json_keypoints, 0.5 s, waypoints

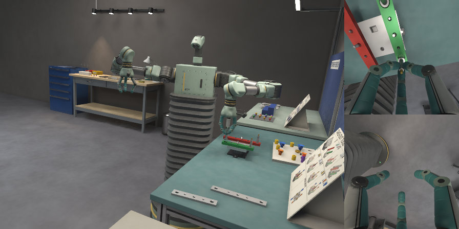R 283 -421 270, 0 0 -100, 1 -100 0, 63, tips 0 -39 147, 34 20 147, -34 20 147. L 456 259 127, 0 0 -100, 100 3 0, 6, tips 0 11 146, 10 -6 145, -9 -5 145. Base. Camera 1835 252 513, -95 -21 -23, -24 97 7
{"right": {"points": [283.3, -421.1, 389.8, 282.8, -379.7, 269.8, 283.6, -462.3, 269.7], "thumb": [0.0, -38.9, 146.8], "index": [34.5, 20.2, 147.1], "middle": [-33.9, 19.7, 146.9]}, "left": {"points": [455.7, 259.3, 247.1, 468.8, 259.6, 127.1, 442.6, 258.7, 127.1], "thumb": [0.0, 11.2, 145.7], "index": [10.1, -6.2, 145.4], "middle": [-8.9, -5.5, 145.4]}, "base": [0.0, 0.0, 0.000]}

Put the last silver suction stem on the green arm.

{"right": {"points": [283.7, -421.4, 389.5, 283.1, -380.2, 269.5, 283.9, -462.5, 269.5], "thumb": [0.0, -39.6, 146.6], "index": [34.2, 20.1, 147.1], "middle": [-33.6, 19.4, 146.8]}, "left": {"points": [455.7, 261.5, 246.5, 465.8, 261.5, 126.5, 445.8, 260.9, 126.5], "thumb": [0.0, -0.5, 139.3], "index": [-5.3, 2.7, 135.9], "middle": [6.1, 2.8, 136.3]}, "base": [-0.1, 0.3, 0.000]}
